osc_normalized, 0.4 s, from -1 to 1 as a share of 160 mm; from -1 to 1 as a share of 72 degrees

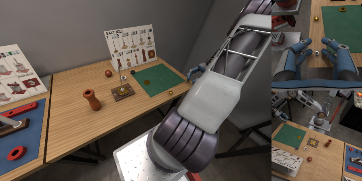R 529 -424 46, 0 82 -57, 100 0 0, 25, tips 18 -21 147, 18 21 147, -18 21 147, -18 -21 146. Camera 299 153 483, 57 -31 -76, -48 -88 0

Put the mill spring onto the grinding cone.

[0.004, -0.004, -0.060, 0.000, 0.000, 0.000, 0.60, 0.000, 0.000, 0.000, 0.000, 0.000, 0.000, 0.000, 0.000, 0.000, 0.000, 0.000, 0.000]
